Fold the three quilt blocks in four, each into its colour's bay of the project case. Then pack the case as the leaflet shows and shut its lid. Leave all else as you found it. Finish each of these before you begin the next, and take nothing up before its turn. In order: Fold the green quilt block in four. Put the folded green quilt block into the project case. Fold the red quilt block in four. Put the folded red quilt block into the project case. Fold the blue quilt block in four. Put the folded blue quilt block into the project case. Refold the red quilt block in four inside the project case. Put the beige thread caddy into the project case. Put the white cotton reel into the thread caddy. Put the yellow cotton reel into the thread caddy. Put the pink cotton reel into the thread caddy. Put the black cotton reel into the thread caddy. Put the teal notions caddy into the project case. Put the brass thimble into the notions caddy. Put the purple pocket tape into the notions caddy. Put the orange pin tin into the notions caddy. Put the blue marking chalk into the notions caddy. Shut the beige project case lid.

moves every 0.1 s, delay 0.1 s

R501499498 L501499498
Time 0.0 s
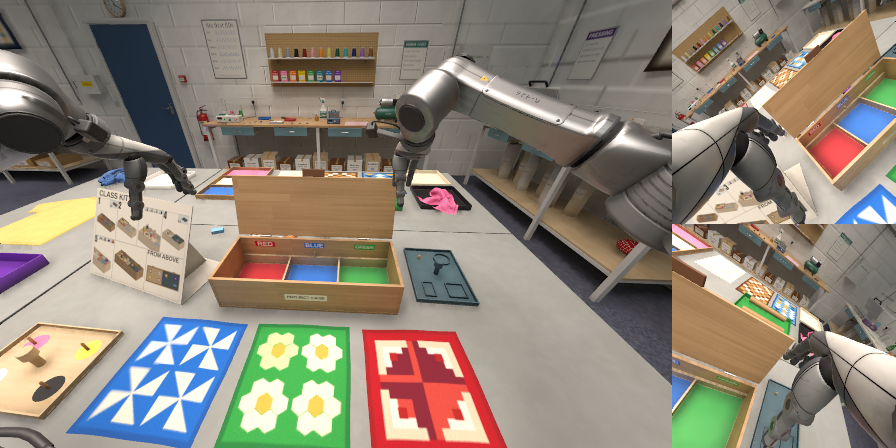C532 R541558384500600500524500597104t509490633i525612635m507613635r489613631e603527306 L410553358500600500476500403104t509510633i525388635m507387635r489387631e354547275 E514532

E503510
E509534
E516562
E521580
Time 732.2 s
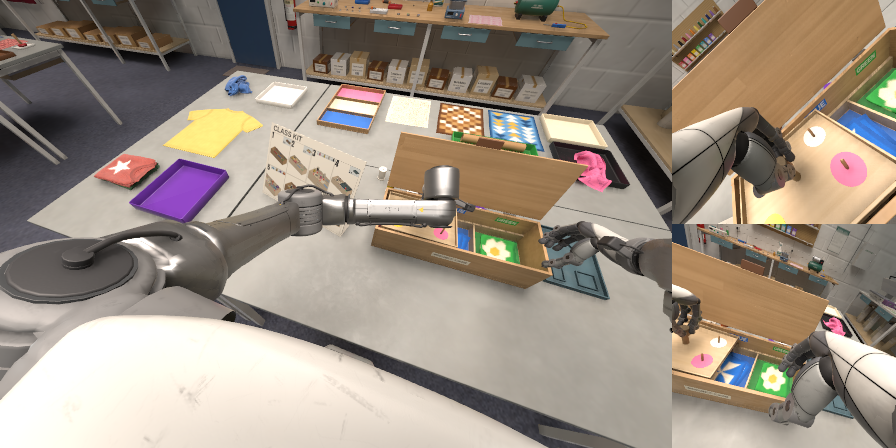C554 R630620316478597513550500587049t513518634i525583635m507584635r489584631e652520219 L579645370498600501453500412009t516463633i525444634m506431635r488444630e480602333 E520554

L494503497503500498500t490476490
L493504497504500497500t490475490
L494505497504500497500t490475490
L495507498503500497500t490476490
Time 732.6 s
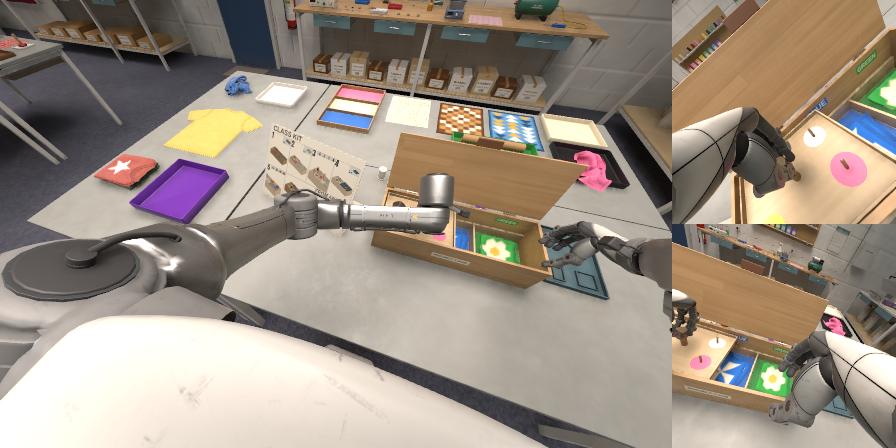C554 R630620316478597513550500587049t513518634i525583635m507584635r489584631e652520219 L577647369501600506453505412009t516463633i525444634m506431635r488444630e477604332 E520554

L497507499t490476490
L497507499501500499500t490475490
L498508499501500500500t490475490e500501499
L498508499t490475490e501500500
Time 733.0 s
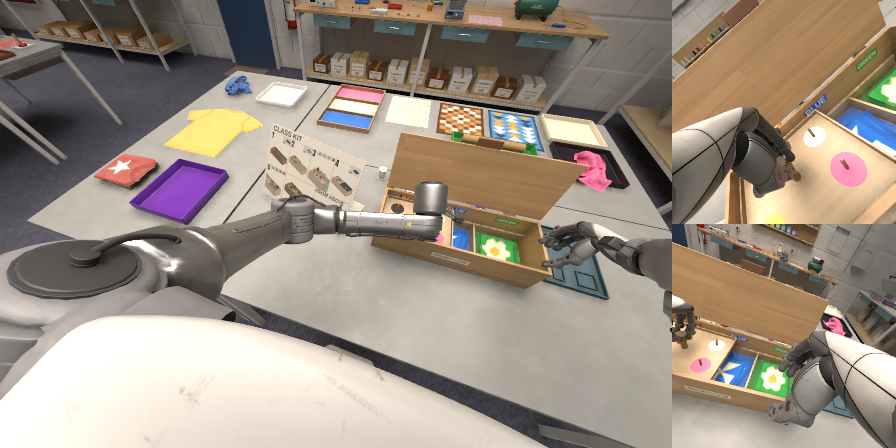C554 R630620316478597513550500587049t513518634i525583635m507584635r489584631e652520219 L577651369503600508453509412009t516463633i525444634m506431635r488444630e474607330 E520554

L498507500t490475490
L498507500t490475490
L499507499t490475490r501504498
L499507499t490475490
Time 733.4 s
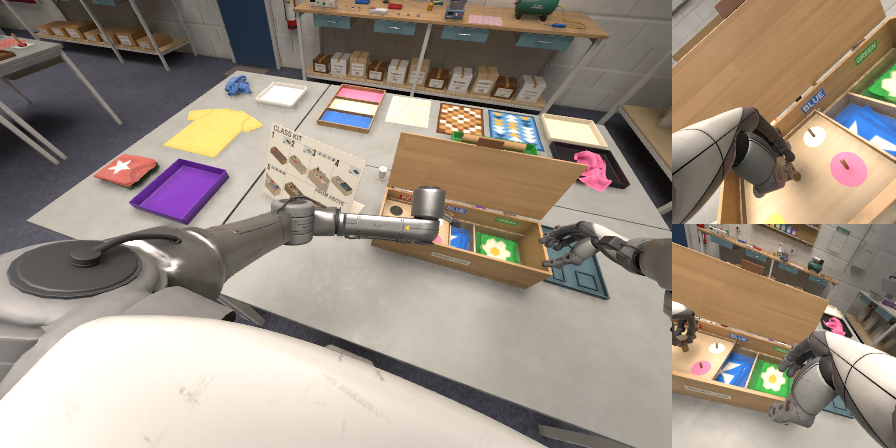C554 R630620316478597513550500587049t513518634i525583635m507584635r489584631e652520219 L577655369503600508453509412009t516463633i525444634m506431635r488444630e474608330 E520554

L498507499t490475490
L498505499t490476490
L499503499t490476490
Lt490476490
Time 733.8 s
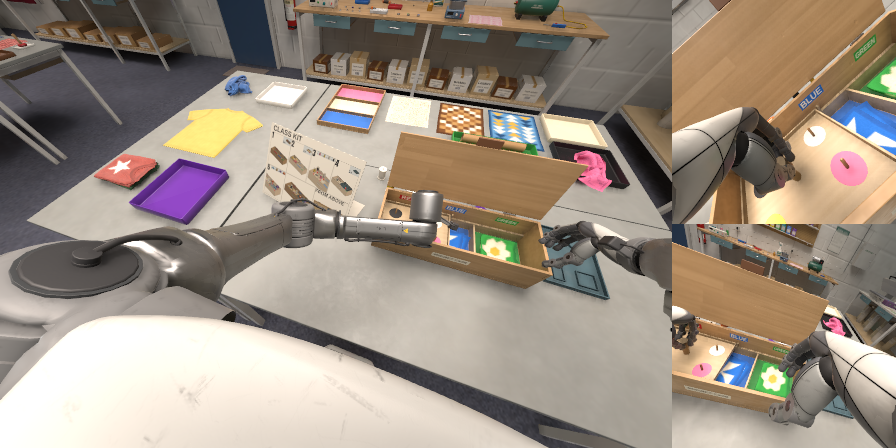C554 R630620316478597513550500587049t513518634i525583635m507584635r489584631e652520219 L577658369503600509453509412009t517463633i525444634m506431635r488444630e474609329 E520554

Lt490476490
Lt490476490
Lt490476490
L499502499t494486496m500513495r501502499
Lt499499500i500501500m500502500r500501500
Lt500501500i500499500m500499500r500499500
hold
Lt500500499i500498500m500500499r500498500
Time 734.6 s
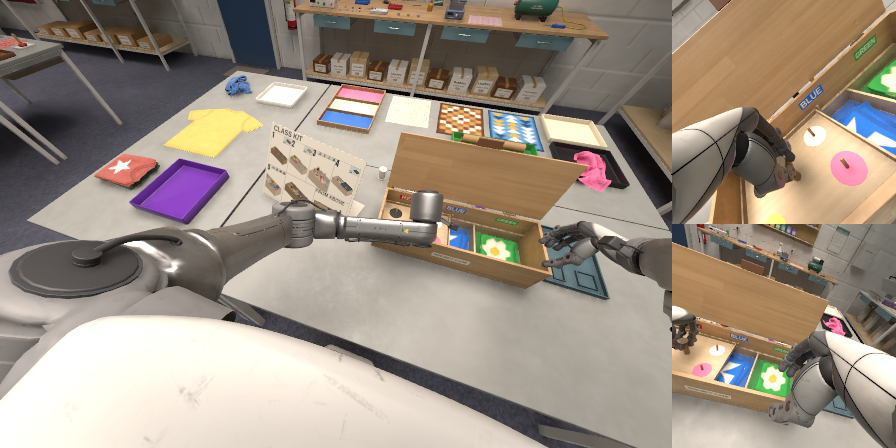C554 R631620317478597513550500587049t513518634i525583635m507584635r489584631e652520220 L577658370503600509453509412012t516465633i525444634m506429636r488444630e475609329 E520554

Li500498500m500500499r500498500
Lt500503500i500495500m500496500r500494500
Lt499509501i500486501m500492500r500485501
Lt498514501i500482501m500488500r500478501
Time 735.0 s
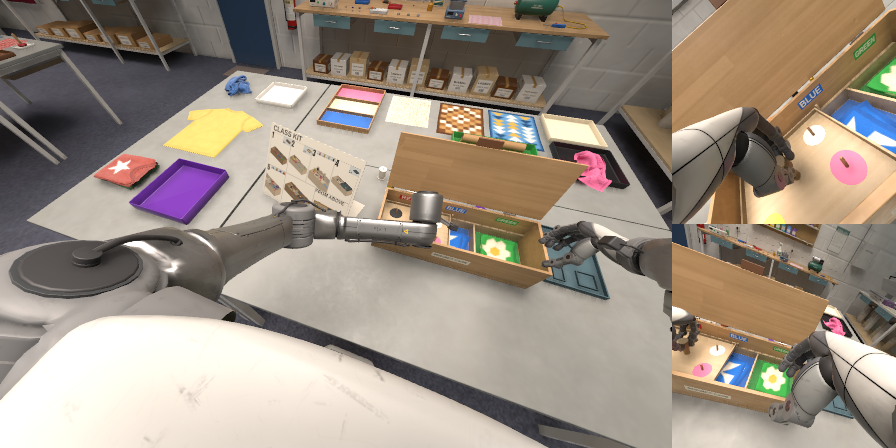C554 R630620316478597513550500587049t513518634i525583635m507584635r489584631e652520219 L577658369503600509453509412016t516466633i525441634m506427635r488441630e474609329 E520554

Lt498513501i500483501m500489500r501483501
Lt499506500i500489500m500495500r501489500
Lt500502500i500495500r501496500
Lm501502500
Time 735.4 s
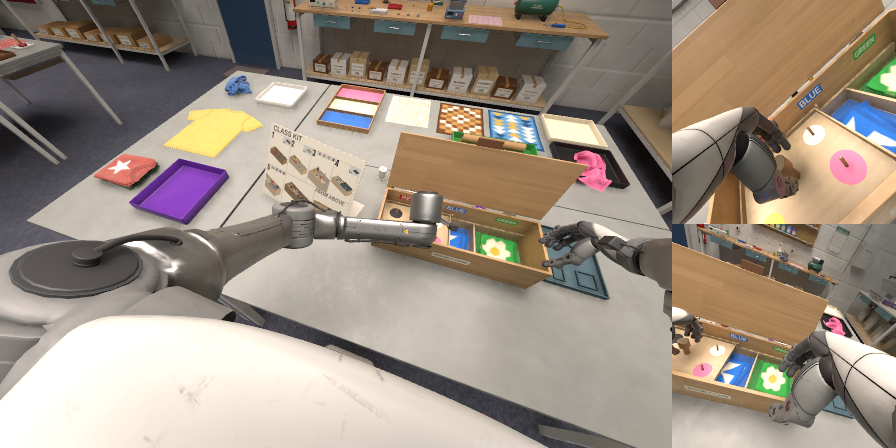C554 R630620316478597513550500587049t513518634i525583635m507584635r489584631e652520219 L577658369503600509453509412047t514480634i525420635m506415635r488419631e474609329 E520554

Lm501503500
Lm500503500
hold
hold
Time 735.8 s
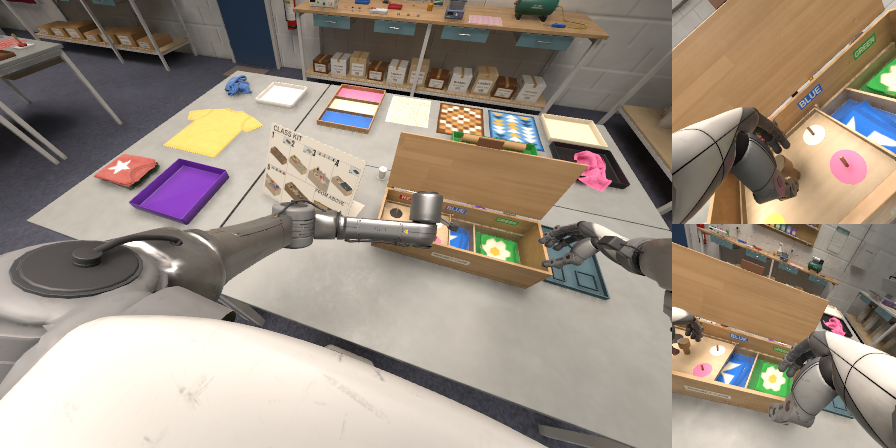C554 R630620316478597513550500587049t513518634i525583635m507584635r489584631e652520219 L577658369503600509453509412046t514481634i525419635m506418635r489417631e474609329 E520554

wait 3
L498487499
L498473499
L499463499e501486511
L498458500499502500500e500482514
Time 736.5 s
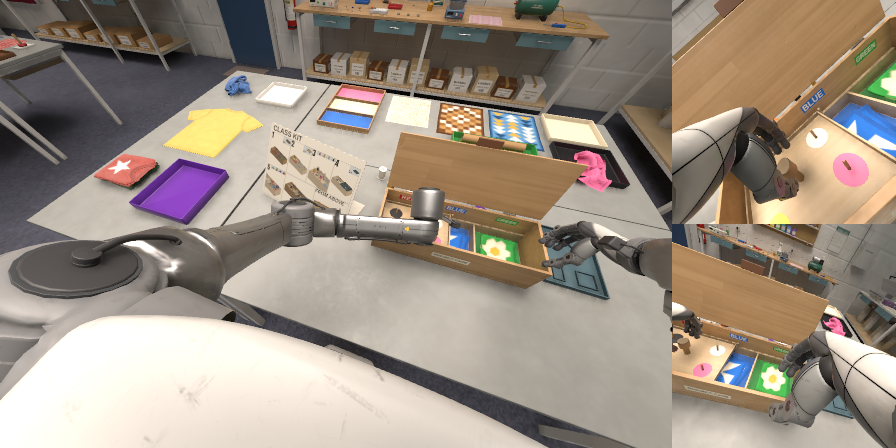C554 R630620316478597513550500587049t513518634i525583635m507584635r489584631e652520219 L576653369503600509453509412046t514480634i525419635m506418635r489417631e474608330 E520554

L496458499498508501500e495480517
L492461498497513502500
L487465498495515502500
L484467498495515502500
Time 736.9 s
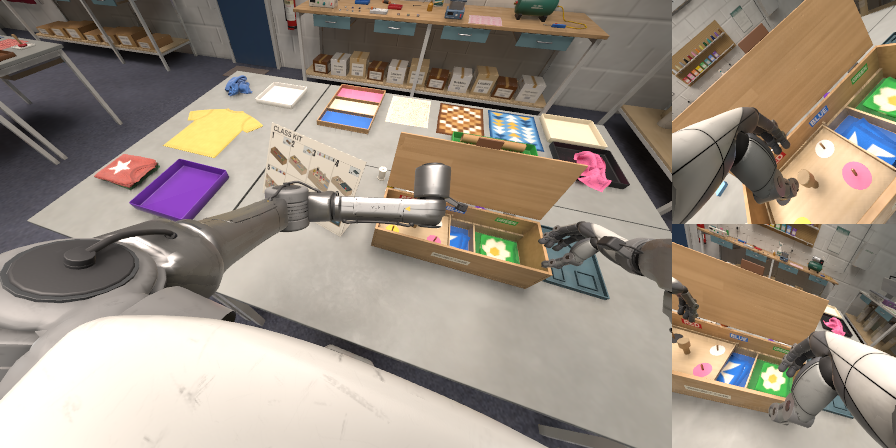C554 R630620316478597513550500587049t513518634i525583635m507584635r489584631e652520220 L575637369502600506444506417046t514480634i525419635m506418635r489417631e471601337 E520554

L481470497496515502500
L478471496497515501500
L474473496498515501500
L470474496499514501500e469482513
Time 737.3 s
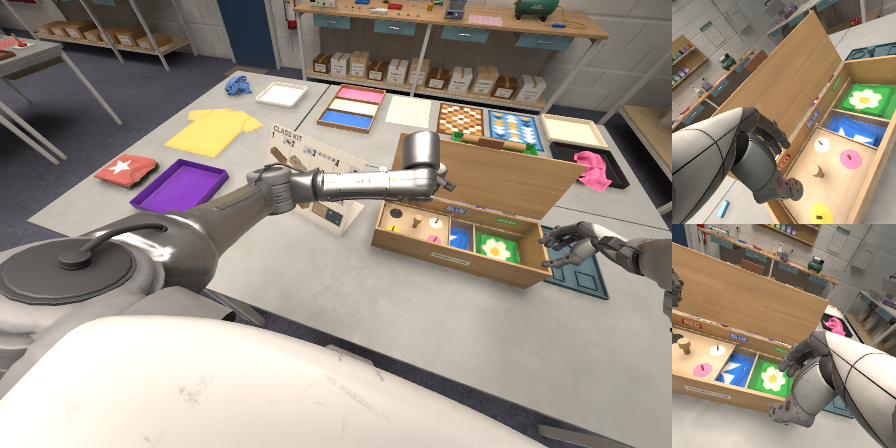C554 R630620316478597513550500587049t513518634i525583635m507584635r489584631e652520219 L568624367501600501427501432046t514480634i525419635m506418635r489417631e462594343 E520554

L466475497500514500500e465482512
L462477496499514500500
L458477495499514500500
L454478495499513500500
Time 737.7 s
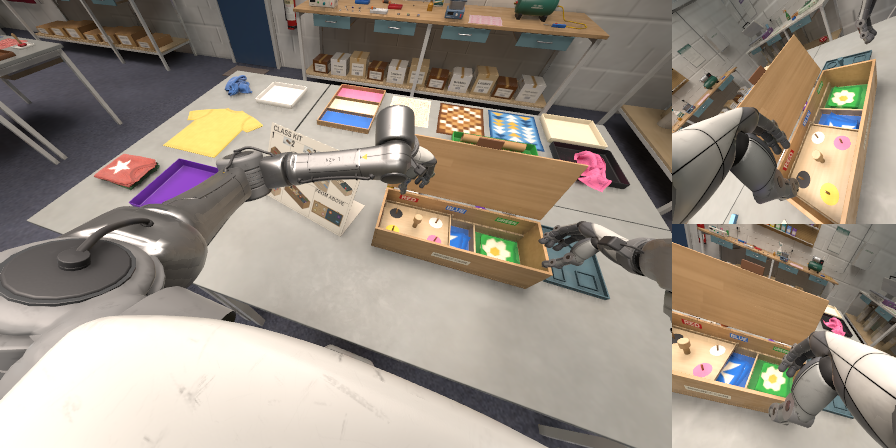C554 R630620316478597513550500587049t513518634i525583635m507584635r489584631e652520219 L554613366501600501414501448046t514480634i525419635m506418635r489417631e446587348 E520554

L450480495499513500500
L449482496499514501500
L455486497499511501500
L465490497499508500500
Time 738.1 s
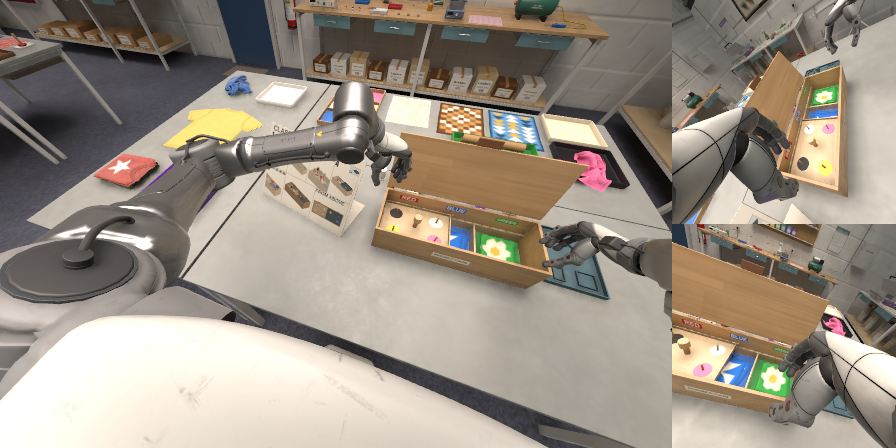C554 R631620316478597513550500587049t513518634i525583635m507584635r489584631e652520219 L534605364501600501406501466046t514480634i525419635m506418635r489417631e425580348 E520554

L480495498499505500500
hold
hold
L499499500
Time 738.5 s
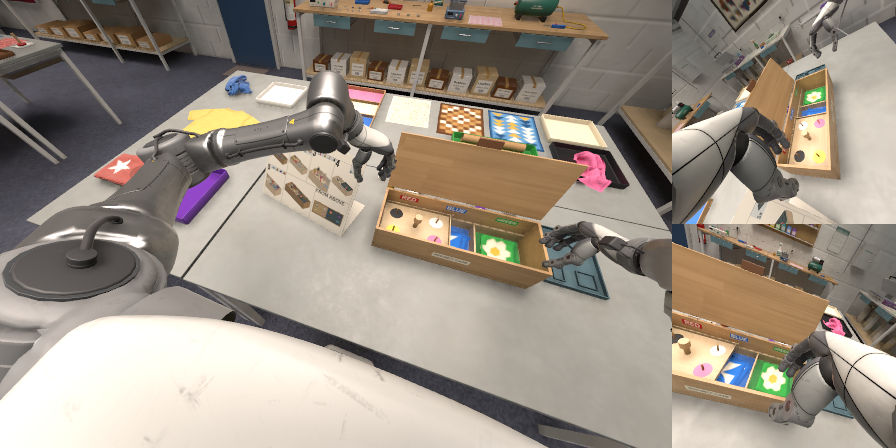C554 R631620316478597513550500587049t513518634i525583635m507584635r489584631e652520219 L525602363501600501403501474046t514480634i525419635m506418635r489417631e416577346 E520554

R499498499
R498493499e500495503 L498494499e501494501
R498485499e500487504 L498486499e502486501
R499478499e500480503 L498478499e502480501
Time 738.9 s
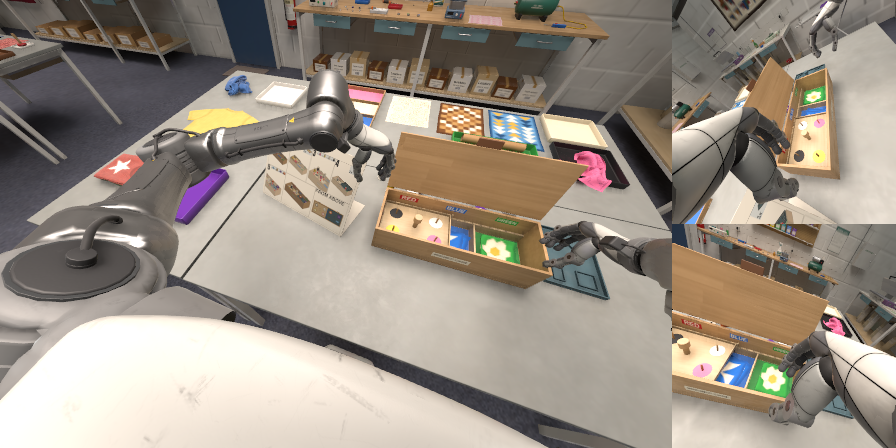C554 R631620316478597513550500587049t513518634i525583635m507584635r489584631e652520219 L525602363500600500403500474046t514480634i525419635m506418635r489417631e416576346 E520554

R499474499e500478502 L499474499e502477501
R498474499e500477502 L499474499e502476501
R498478499e500478505 L499478499e502478500
R499485500e501483507 L499486499e501484499
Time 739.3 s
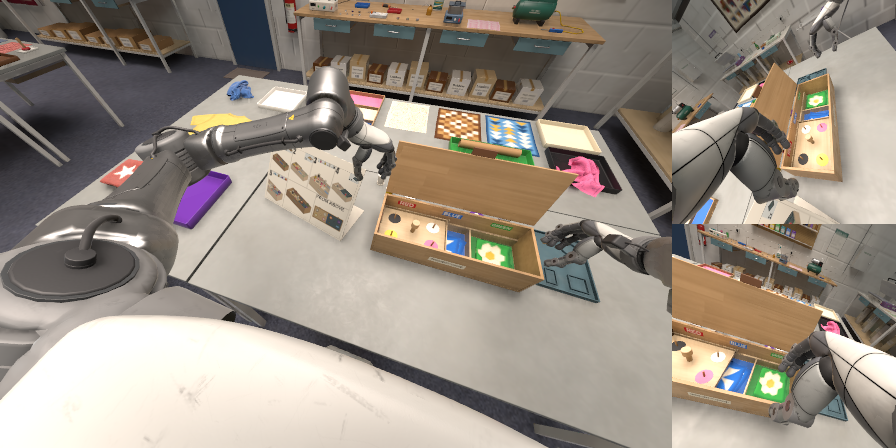C554 R631619316478597513550500587049t513518634i525583635m507584635r489584631e652519218 L525601363500600500403501474046t514480634i525419635m506418635r489417631e416575347 E520554

L499494499
L498499500
hold
hold
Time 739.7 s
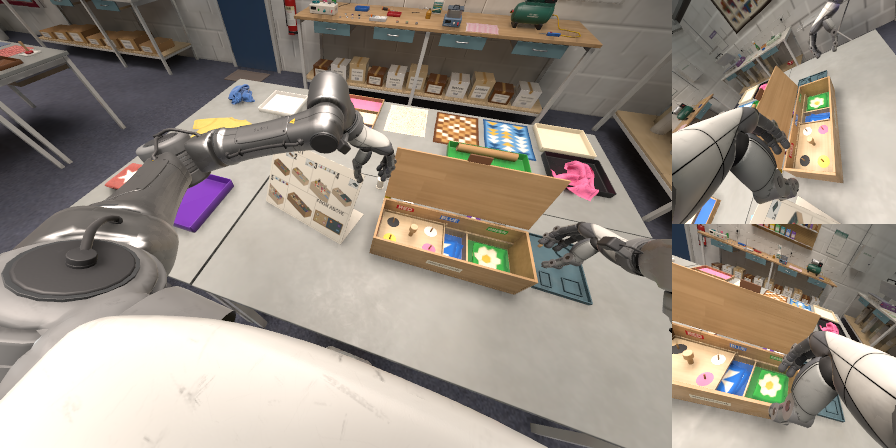C554 R631621316478597513550500587049t513518634i525583635m507584635r489584631e652520219 L525603363500600500403500474046t514480634i525419635m506418635r489417631e416576346 E520554

hold
B501501498
B507504490
B516509476
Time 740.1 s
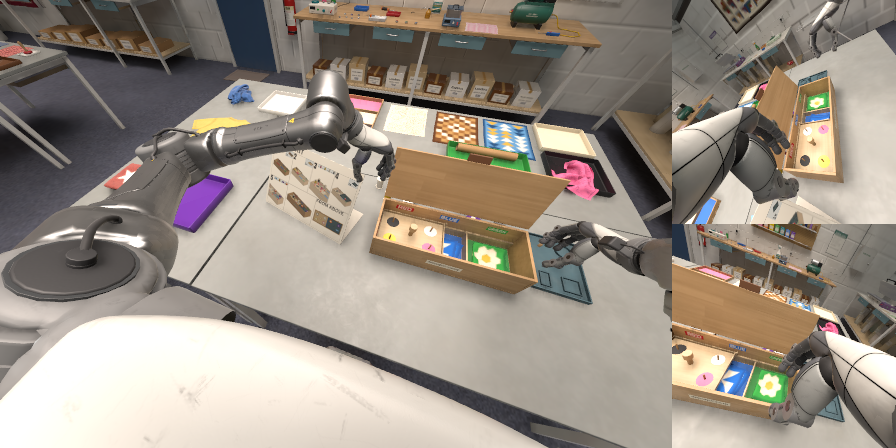C554 R631620317478597513550500587049t513518634i525583635m507584635r489584631e652520220 L525602363501600500403501474046t514480634i525419635m506418635r489417631e416576346 E520554

B526514461
R499500503 B535519448
B542522439
B547524432
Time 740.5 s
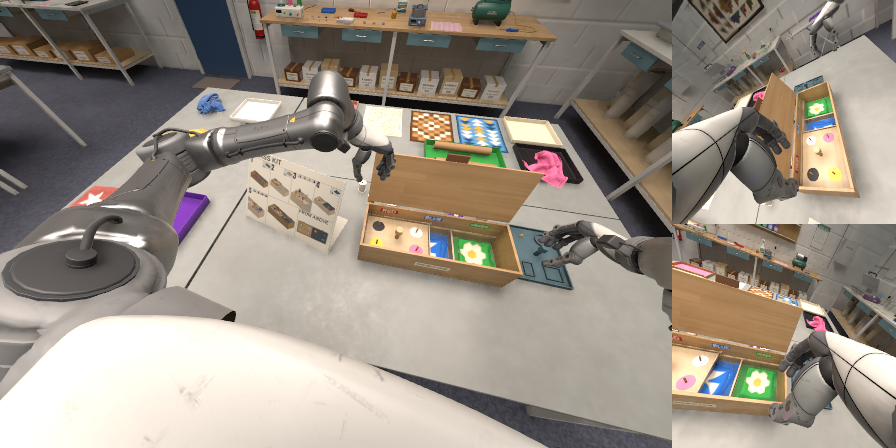C554 R631620317478597513550500587049t513518634i525583635m507584635r489584631e653520222 L525602364501600500404501474046t514480634i525419635m506418635r489417631e414576343 E520554

B549526427
L500498497 B548525428
B546524431
B542522438
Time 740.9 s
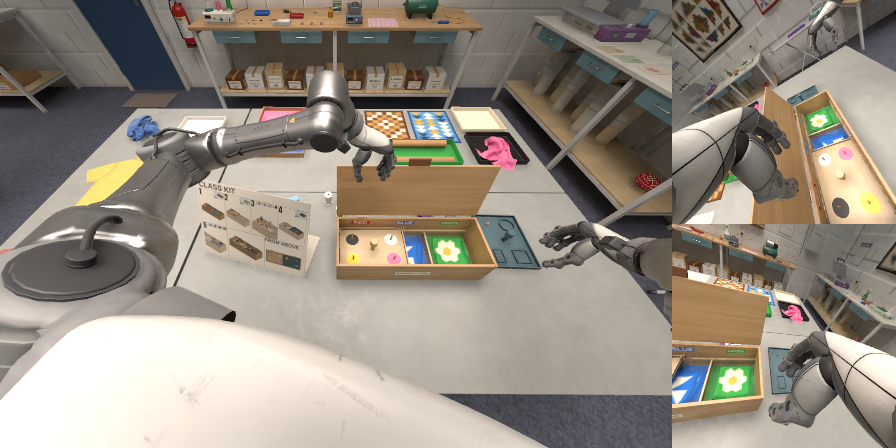C554 R631620316478597513550500587049t513518634i525583635m507584635r489584631e653520220 L525602363501600500403501474046t514480634i525419635m506418635r489417631e414576341 E520554

B535518449
B525513462
L499498496500500500500 B515509477
hold
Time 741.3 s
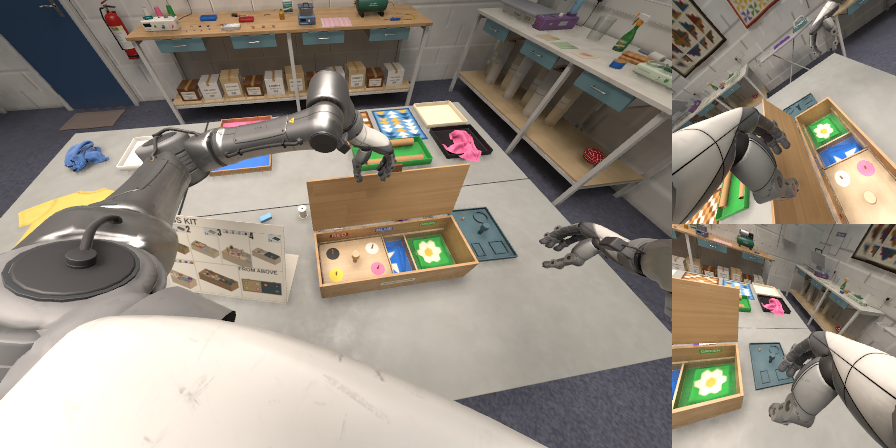C555 R631620315478597512550501587049t513518634i525583635m507584635r489584631e652520217 L525603362500600500403500474046t514480634i525419635m506418635r489417631e415576343 E520554

hold
hold
hold
hold
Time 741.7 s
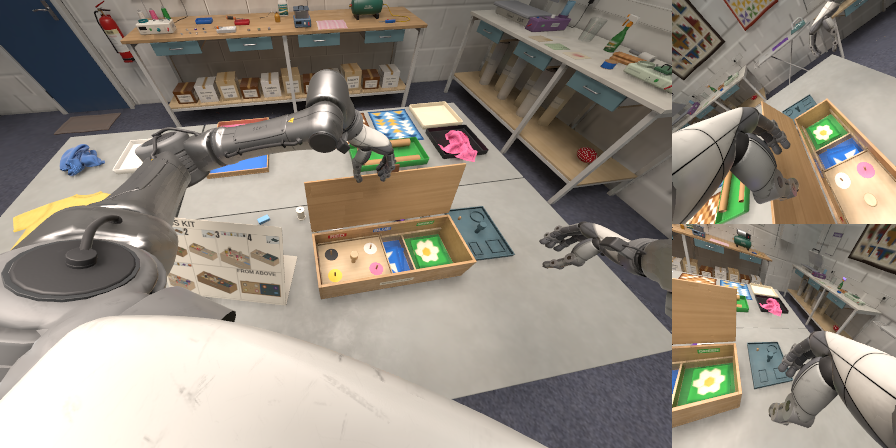C554 R631620316478597513550500587049t513518634i525583635m507584635r489584631e652520219 L525602363500600500403500474046t514480634i525419635m506418635r489417631e416576347 E520554

hold
hold
hold
hold
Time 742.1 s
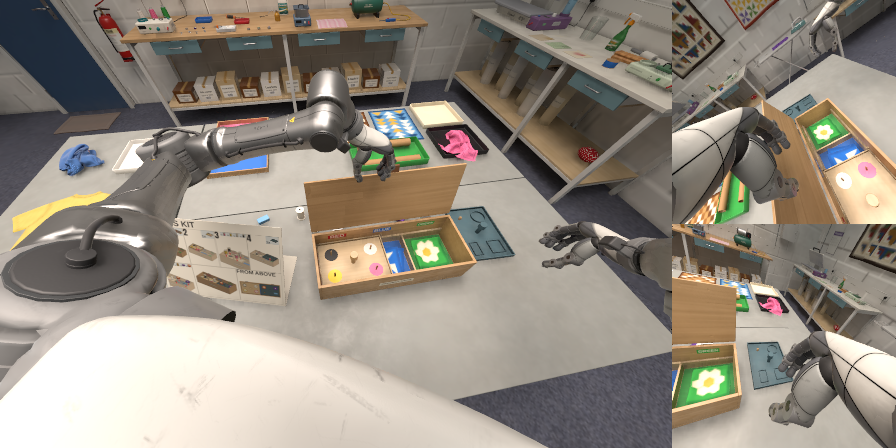C554 R631620316478597513550500587049t513518634i525583635m507584635r489584631e652520219 L525602363500600500403500474046t514480634i525419635m506418635r489417631e416576346 E520554

hold
L486500505500501500500t500503500i500497500m500497500r500497500
L471500511
L458499515500502500500
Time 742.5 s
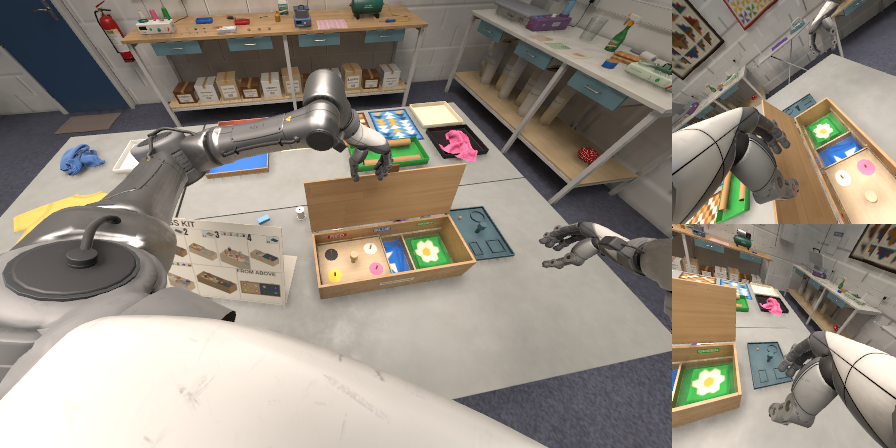C554 R631620316478597513550500587049t513518634i525583635m507584635r489584631e652520219 L521602365500600500403500475049t513482634i525417635m506417635r489416631e414576346 E520554

L451498517500503500500
L450498519500503500500
L453499519500503500500
L457500520500503500500
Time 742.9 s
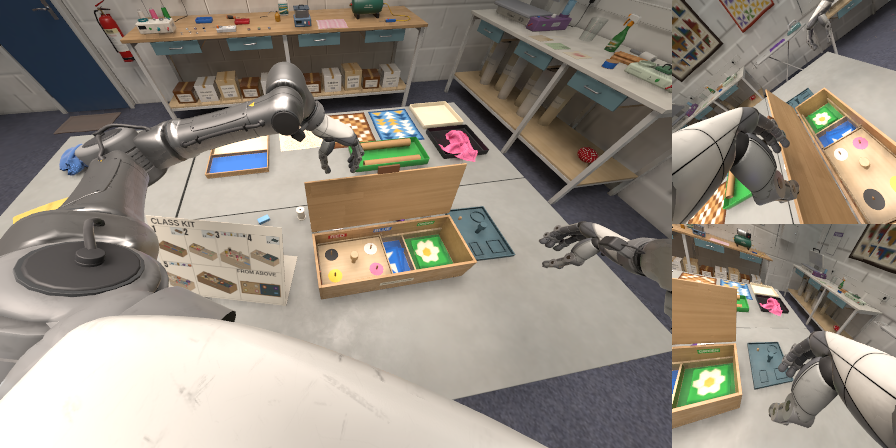C554 R631620316478597513550500587049t513518634i525583635m507584635r489584631e653520219 L502602373501600500402501479051t513483634i525416635m506416635r489415631e398570339 E520554

L460500520
L462499520499502501500
L465499520500503501500
L468500519500503500500
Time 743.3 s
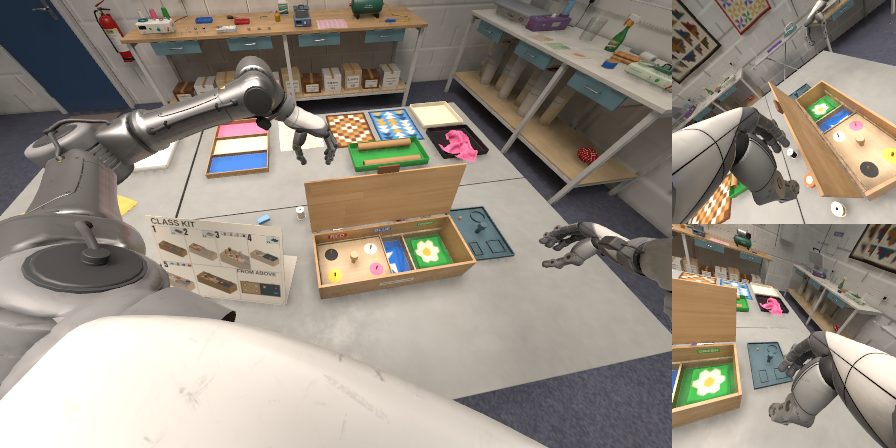C554 R631620316478597513550500587049t513518634i525583635m507584635r489584631e652520219 L485602381500600500402500482051t513483634i525416635m506416635r489415631e387564333 E520554

L471501519500502500500
L472506520
L474514521500501501500
L476526523
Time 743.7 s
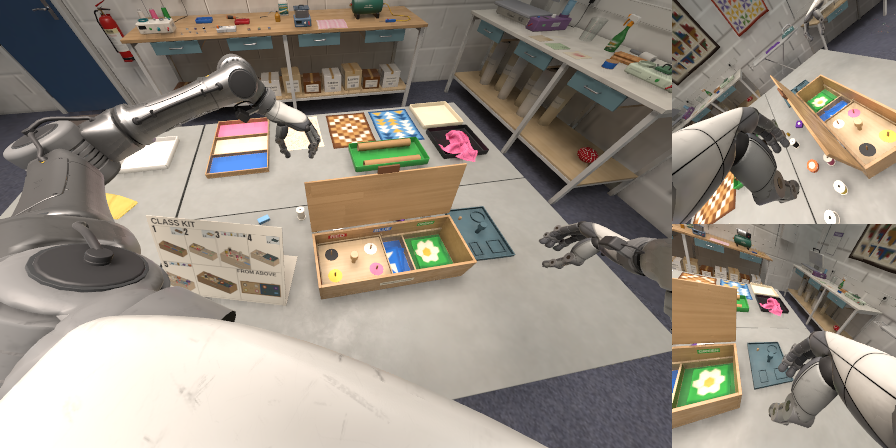C554 R631620316478597513550500587049t513518634i525583635m507584635r489584631e652520219 L473604390501600500401501485051t513483634i525416635m506416635r489415631e384562330 E520554

L478536524
L482543520
L487545515
L493544508
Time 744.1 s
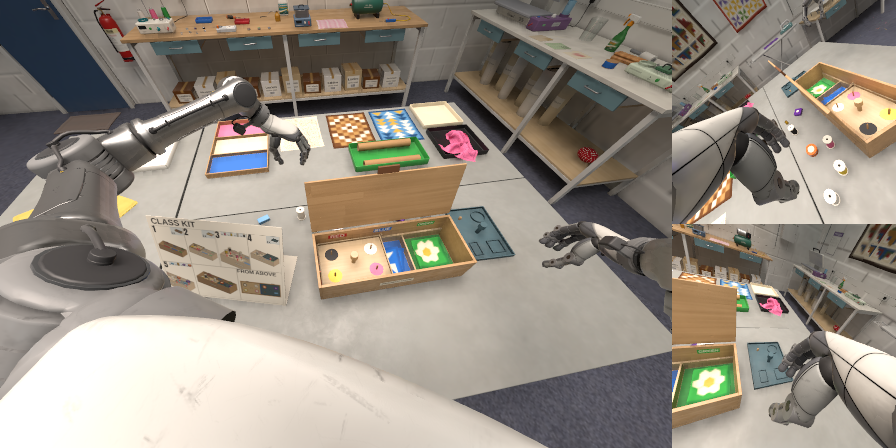C554 R631620316478597513550500587049t513518634i525583635m507584635r489584631e652520219 L464621400500600499401500486051t513483634i525416635m506416635r489415631e386569330 E520554

L497543502
L499542499
L499541498
L500542499
